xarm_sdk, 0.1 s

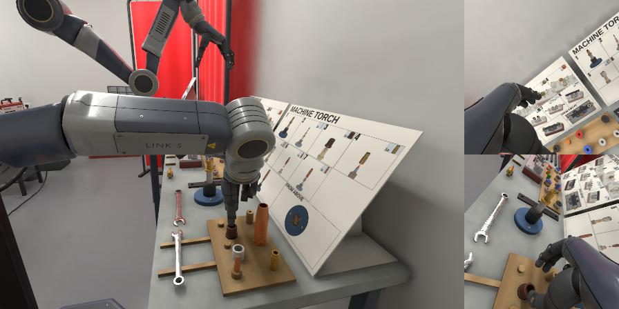R 536 -205 60, 0 0 -100, 24 97 0, 37, tips 15 21 124, 24 73 125, 6 73 125, -10 40 66, -21 39 60. L 559 205 382, 0 0 -100, -100 0 0, 96, tips 15 12 123, 21 -106 124, 4 -106 125, -13 -107 122, -28 -104 102. Base. Camera 432 -605 328, 23 92 -32, 97 -23 4
right.set_servo_cartesian([535.7, -205.5, 59.5, 179.8, -0.2, 166.0])
right.set_gripper_position(331)
right.move_thumb(15.2, 20.8, 124.1)
right.move_index(23.7, 73.2, 125.4)
right.move_middle(6.3, 73.1, 125.3)
right.move_ring(-9.8, 40.1, 65.9)
right.move_little(-21.3, 38.7, 60.0)
left.set_servo_cartesian([559.4, 205.3, 381.6, 179.9, 0.1, -90.0])
left.set_gripper_position(850)
left.move_thumb(15.0, 12.0, 123.1)
left.move_index(21.1, -105.7, 124.2)
left.move_middle(4.0, -106.2, 125.3)
left.move_ring(-12.6, -106.9, 121.5)
left.move_little(-28.2, -104.4, 102.2)
base.move(0.0, 0.0, 0.0)

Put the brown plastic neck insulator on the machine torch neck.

right.set_servo_cartesian([535.5, -210.1, 60.3, 179.8, -0.2, 174.0])
right.set_gripper_position(332)
right.move_thumb(15.1, 21.0, 124.1)
right.move_index(23.7, 72.8, 125.5)
right.move_middle(6.3, 73.2, 125.3)
right.move_ring(-9.8, 40.1, 65.7)
right.move_little(-21.2, 38.7, 60.1)
left.set_servo_cartesian([559.4, 205.6, 381.6, 179.9, 0.0, -90.0])
base.move(-0.2, -0.1, 0.0)
